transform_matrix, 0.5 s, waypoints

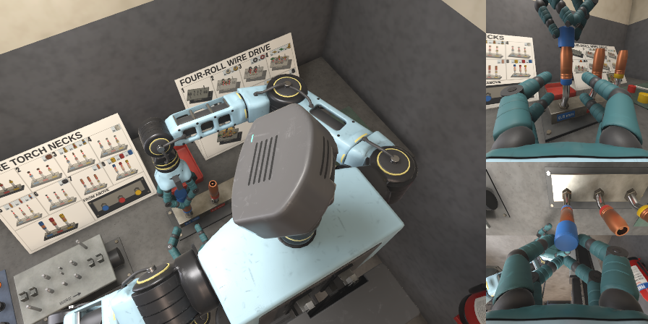R 337 126 220, -26 -1 -97, 1 -100 0, 27, tips 19 -22 131, 19 21 131, -19 0 128, -19 -11 129. L 290 151 120, 90 -38 22, -39 -92 0, 42, tips 19 29 131, 19 -30 132, -19 -29 131, -19 29 131. Base. Camera -88 165 1079, 45 -23 -86, -49 -87 -2
right matrix: 0.967 0.009 -0.256 0.337 0.007 -1.000 -0.006 0.126 -0.256 0.004 -0.967 0.220; gripper: 0.027; thumb: 0.019 -0.022 0.131; index: 0.019 0.021 0.131; middle: -0.019 0.000 0.128; ring: -0.019 -0.011 0.129
left matrix: -0.201 -0.390 0.899 0.290 0.086 -0.921 -0.380 0.151 0.976 0.001 0.219 0.120; gripper: 0.042; thumb: 0.019 0.029 0.131; index: 0.019 -0.030 0.132; middle: -0.019 -0.029 0.131; ring: -0.019 0.029 0.131
base: 0.000 0.000 0.000

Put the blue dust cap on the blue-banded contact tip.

right matrix: 0.966 0.012 -0.257 0.338 0.011 -1.000 -0.007 0.125 -0.257 0.004 -0.966 0.214; gripper: 0.013; thumb: 0.019 -0.012 0.128; index: 0.019 0.005 0.125; middle: -0.019 -0.007 0.123; ring: -0.019 -0.003 0.125
left matrix: -0.189 -0.386 0.903 0.290 0.087 -0.922 -0.377 0.151 0.978 0.007 0.208 0.120; index: 0.019 -0.029 0.131; middle: -0.019 -0.028 0.131
